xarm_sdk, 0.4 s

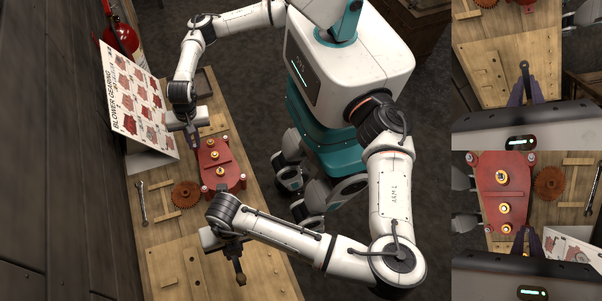R 463 -59 917, 0 0 -100, 99 -13 0, 12. L 440 337 968, 0 5 -100, -100 -1 0, 17. Base. Camera 459 559 1824, -8 -52 -85, -96 27 -7
right.set_servo_cartesian([462.5, -58.6, 917.3, 179.9, 0.0, 82.7])
right.set_gripper_position(80)
left.set_servo_cartesian([439.8, 337.2, 967.8, 179.8, 3.1, -89.4])
left.set_gripper_position(114)
base.move(0.0, 0.0, 0.0)

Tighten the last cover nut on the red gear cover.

right.set_servo_cartesian([461.6, -58.5, 917.3, 179.9, 0.0, 82.3])
right.set_gripper_position(180)
left.set_servo_cartesian([439.6, 337.1, 968.5, 179.9, 3.1, -89.4])
left.set_gripper_position(0)
